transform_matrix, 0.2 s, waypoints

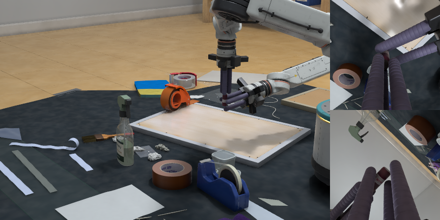R 558 256 203, 17 97 -17, -3 -17 -99, 28. L 561 260 250, 0 -1 -100, -47 -88 0, 11. Camera -656 1520 753, 74 -60 -31, -63 -78 -1
right matrix: 0.984 -0.028 0.175 0.558 -0.177 -0.168 0.970 0.256 0.002 -0.985 -0.170 0.203; gripper: 0.028
left matrix: 0.882 -0.471 0.002 0.561 -0.471 -0.882 -0.005 0.260 0.004 0.004 -1.000 0.250; gripper: 0.011

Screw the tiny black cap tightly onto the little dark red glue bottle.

right matrix: 0.984 -0.030 0.177 0.560 -0.180 -0.172 0.969 0.265 0.002 -0.985 -0.174 0.199
left matrix: 0.885 -0.466 0.003 0.560 -0.466 -0.885 0.003 0.260 0.002 -0.004 -1.000 0.250; gripper: 0.000
